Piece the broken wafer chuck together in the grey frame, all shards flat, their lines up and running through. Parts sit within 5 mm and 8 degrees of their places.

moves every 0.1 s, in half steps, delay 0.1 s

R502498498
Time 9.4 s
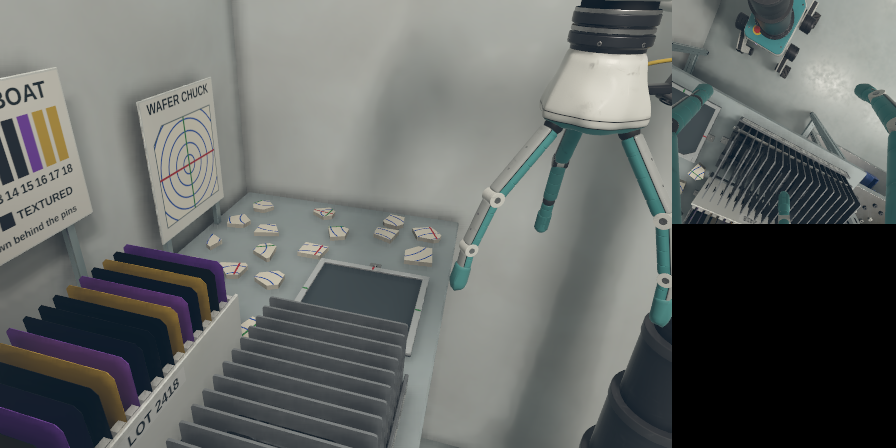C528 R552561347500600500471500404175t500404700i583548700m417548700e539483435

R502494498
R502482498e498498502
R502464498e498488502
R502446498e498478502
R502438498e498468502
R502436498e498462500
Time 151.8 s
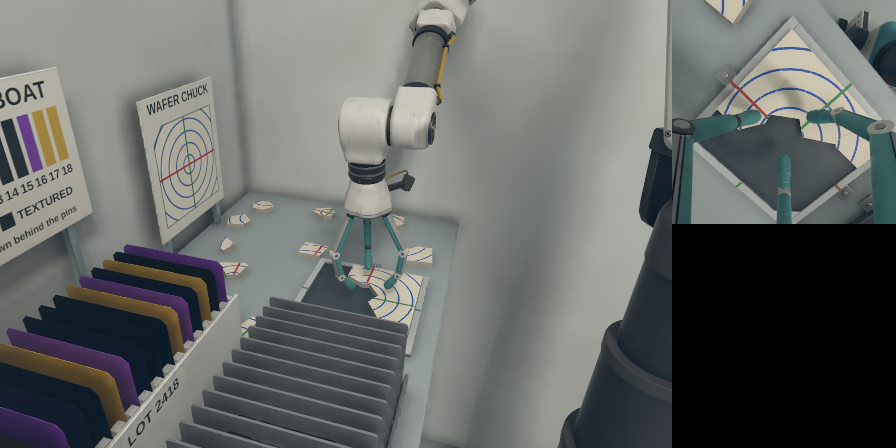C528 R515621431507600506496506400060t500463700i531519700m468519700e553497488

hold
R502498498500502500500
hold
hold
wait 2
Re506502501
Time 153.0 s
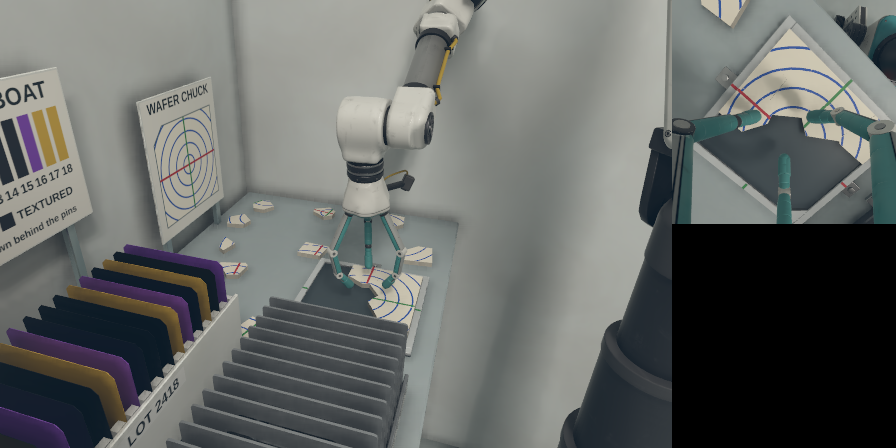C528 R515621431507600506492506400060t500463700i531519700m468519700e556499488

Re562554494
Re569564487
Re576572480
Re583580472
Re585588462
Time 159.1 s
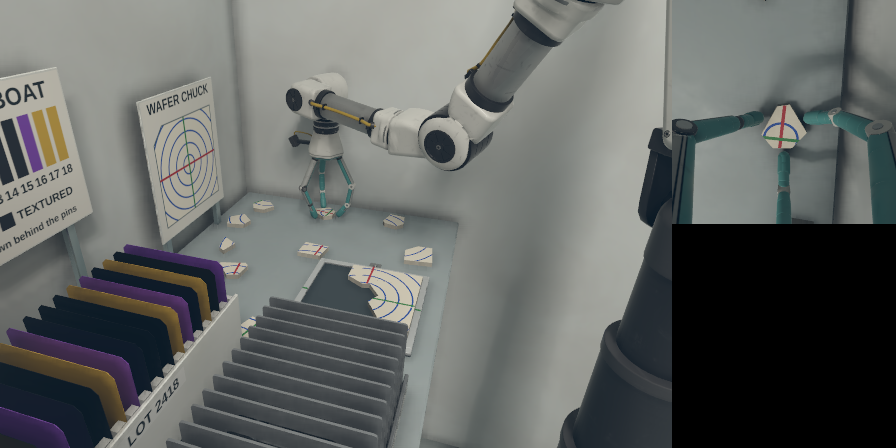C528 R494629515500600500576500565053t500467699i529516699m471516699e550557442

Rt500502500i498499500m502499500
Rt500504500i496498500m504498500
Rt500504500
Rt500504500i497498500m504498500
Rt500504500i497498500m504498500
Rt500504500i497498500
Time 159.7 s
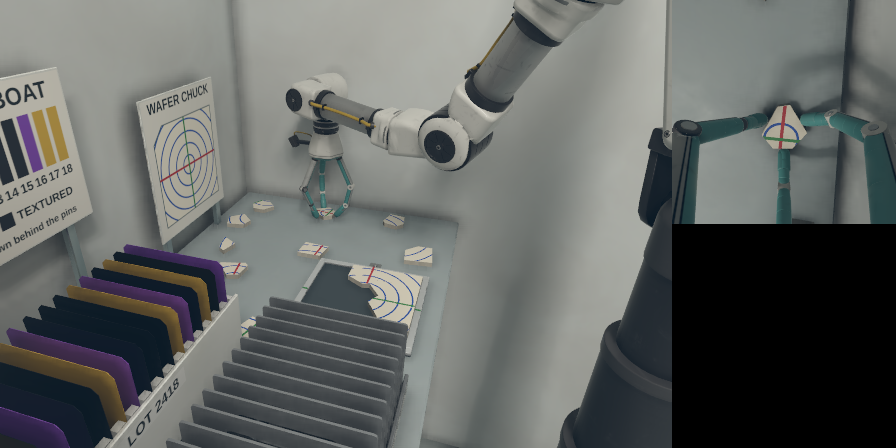C528 R494629515500600500576500565042t500473699i524514699m476514699e550557442

Rt500504500i501501500m499500500
Rt500504499i495497499m505497499
Rt500508498i487493497m513493497
Rt500512496i481489494m519489494
R504494497
R504478497500496500500
R503462493500486500500m517491495
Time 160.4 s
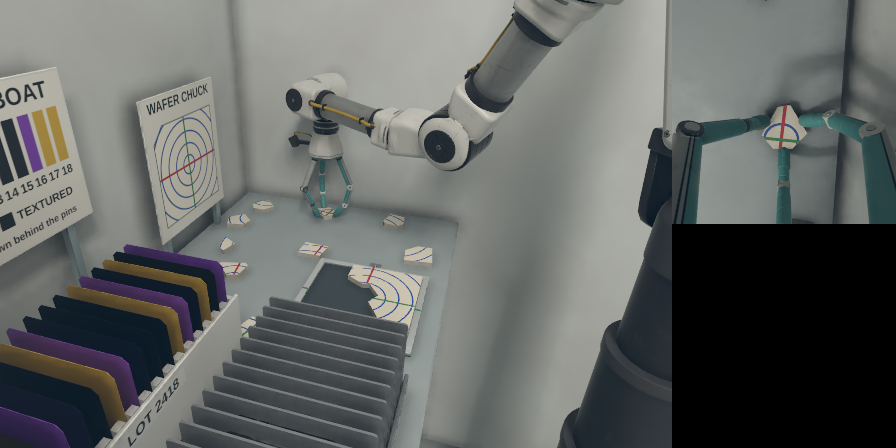C528 R494629515500600500576500565038t500475699i523513699m477513699e550557442

R506452477502456500500
R509452456502422500500e548508508
R514464435500396500500e570514509
R514476423500382500500e581512511
R515488419498376498500
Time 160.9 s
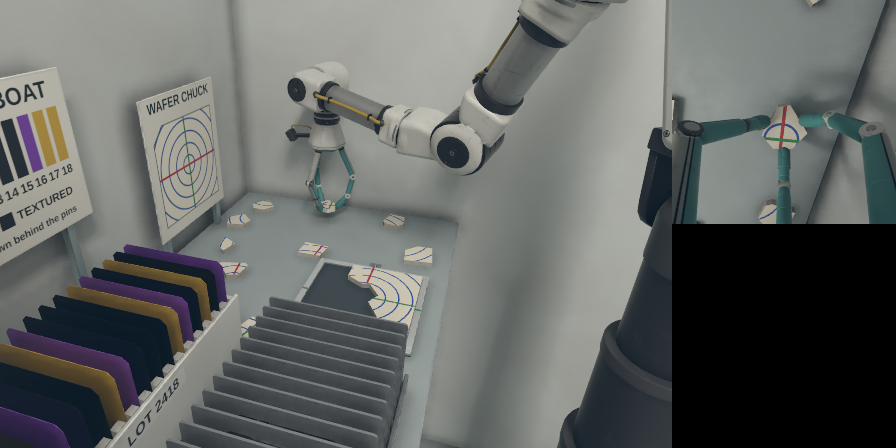C528 R495622510500600501550499586038t500476698i523513699m477513699e557559442

R515494417498374498500
R517496416498374500500
R517498414498374500500
R517498414498374500500
R517498414498374500500
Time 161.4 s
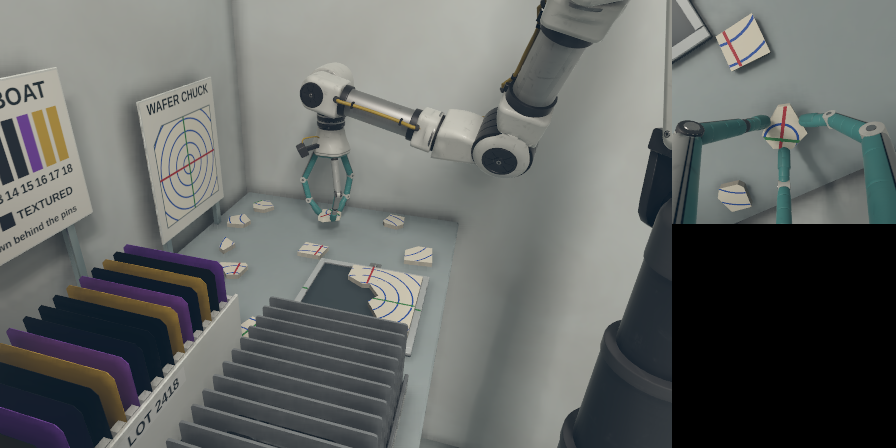C528 R497620494500600501467499595038t500476698i523513699m478513699e574560444

R517498416498374500500e570466547
R517496416498374500500
R517498416498372500500i483491494m518491494
R517498414498374500500
R517498414498374498500
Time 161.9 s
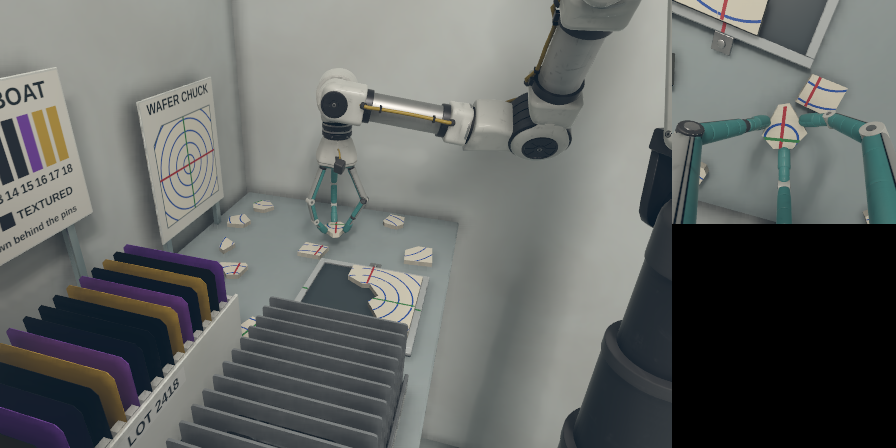C528 R500620478499600501407499536038t500476698i523513699m478513699e589554452

R515498415498374498500
R515498415498374500500
R515498415498374500500
R517498414498374500500
R517498416498374500500
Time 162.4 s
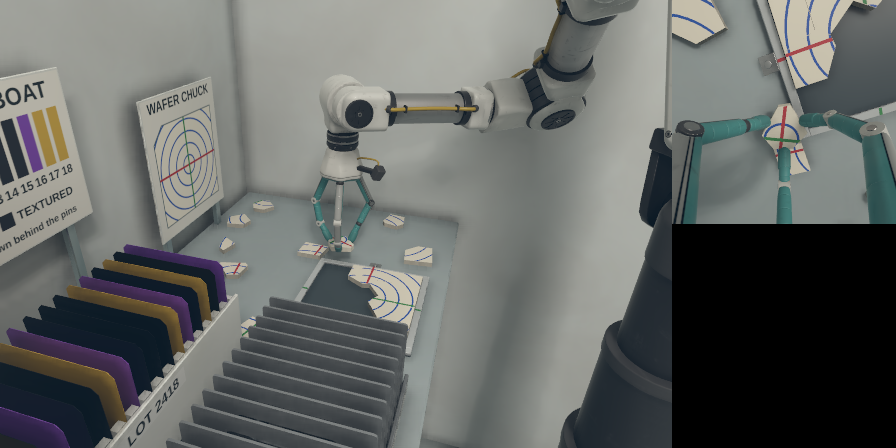C528 R502620463499600500409500460038t500476698i523513699m478513699e595544463

R517498416500374498500e481440556
R515498417500374498500e470440555
R515498415500374500500e460440553
R515498417498374500500e451440550
R517498416498374498500e443442546
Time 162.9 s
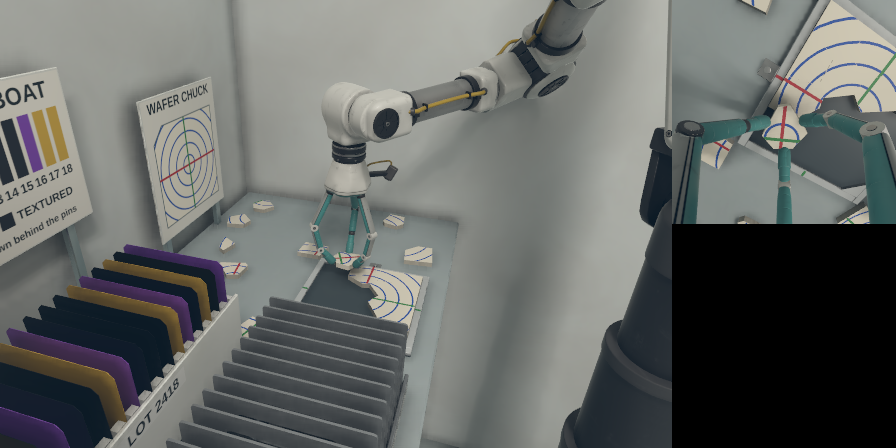C528 R505620445500600500480500402038t500476698i523513699m478513699e591532474

R515500419498376498500e435448539
R514504425498386498500
R512510437498402500500t500510498i482492495
R509514458498426500500
R506516475498450500500
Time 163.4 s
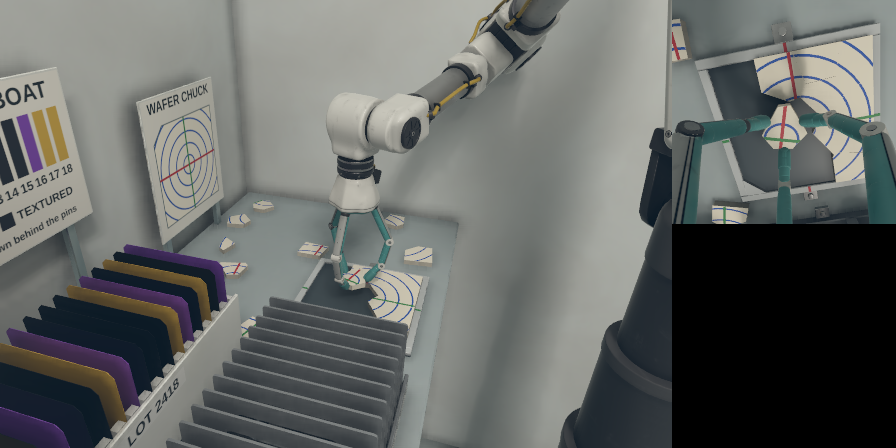C528 R508621430500600500558500419038t500476698i523513699m478513699e579523481

R504512487500472500500
R501506494500486500500
R502502498
hold
hold
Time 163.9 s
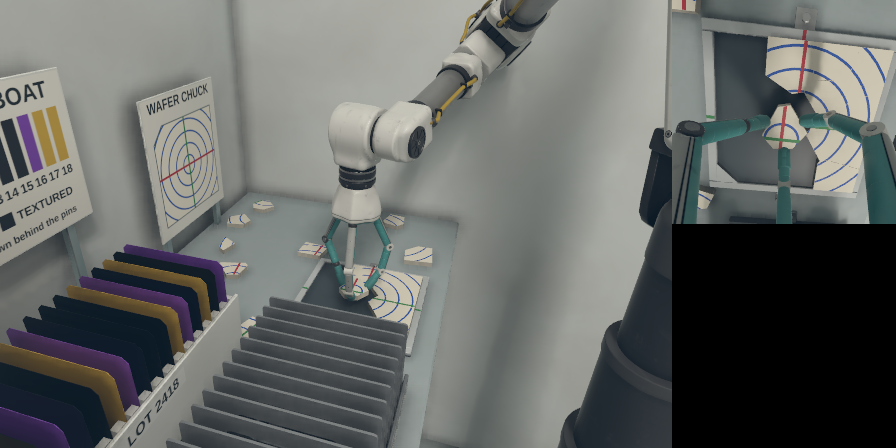C528 R508624427500600500575499434038t500475699i523513699m478513699e575521482

hold
Ri482491495m519492494
hold
R500498498
hold
hold
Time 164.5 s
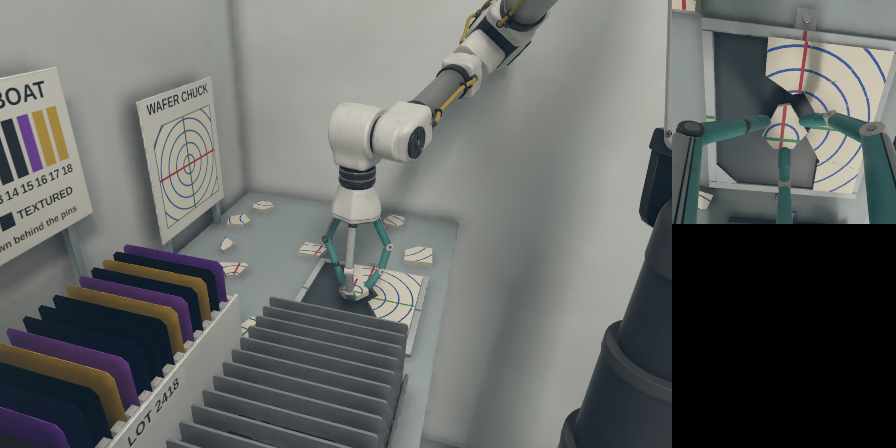C528 R508624427501600500575499434038t500476699i523513699m478514699e575521482

hold
R502504498
R504508499
R504516499
R504520499500500502500
R502518498
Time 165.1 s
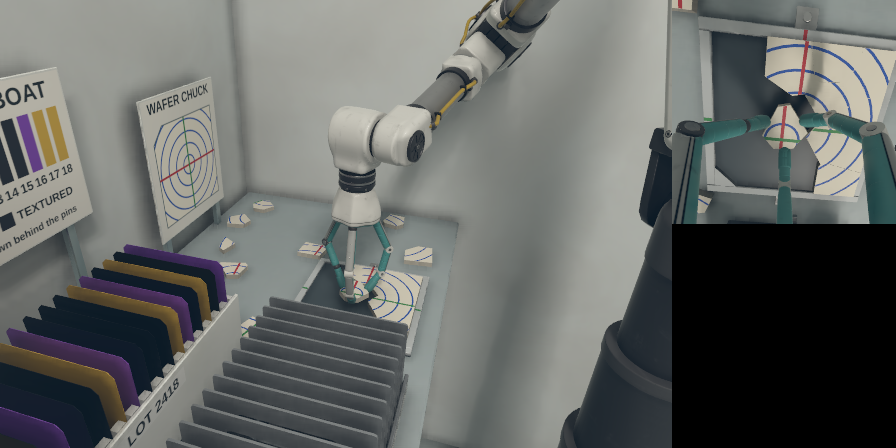C528 R509626427501600500575499434038t500476699i523513699m478514699e575522481

R502512498
R500506498
hold
hold
hold
